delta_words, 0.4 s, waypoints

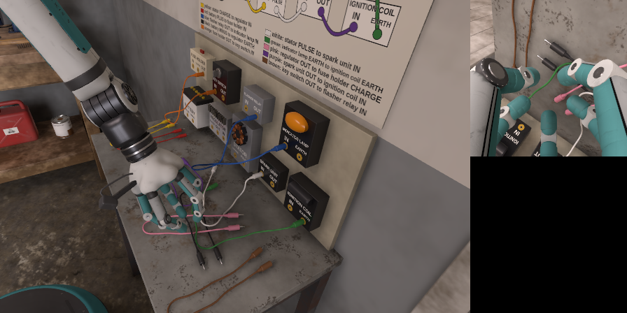R -77 446 399, 48 85 -20, 13 16 98, 40, tips 0 -28 147, 27 -9 147, 16 22 146, -16 23 147, -26 -8 146. Base. Camera 553, 3 59 80, 100 -5 0

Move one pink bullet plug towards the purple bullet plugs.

R right 12 down 8 near 16 cw 1 open 1t500500500i500500500m499500500r499500500l501500500 B500500500
